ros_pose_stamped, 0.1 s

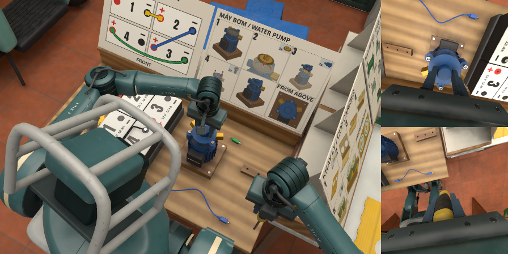R 244 -282 327, 0 0 -100, 0 -100 0, 29. L 463 -22 178, 0 0 -100, -1 100 0, 34. Base. Camera -98 -231 1163, 48 22 -85, 47 -88 3
right_pose: {position: {x: 0.2442, y: -0.2823, z: 0.3267}, orientation: {x: -1.000, y: -0.001, z: 0.000, w: 0.000}}
right_gripper: {position: 0.0288}
left_pose: {position: {x: 0.4629, y: -0.0218, z: 0.1783}, orientation: {x: 0.004, y: -1.000, z: 0.001, w: 0.002}}
left_gripper: {position: 0.0337}
base: {forward: 0.0000, left: 0.0000, turn_left: 0.000}

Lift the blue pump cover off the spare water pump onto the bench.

right_pose: {position: {x: 0.2441, y: -0.2823, z: 0.3269}, orientation: {x: -1.000, y: -0.002, z: 0.000, w: 0.000}}
right_gripper: {position: 0.0001}
left_pose: {position: {x: 0.4626, y: -0.0215, z: 0.1823}, orientation: {x: 0.004, y: -1.000, z: 0.001, w: 0.001}}
left_gripper: {position: 0.0001}
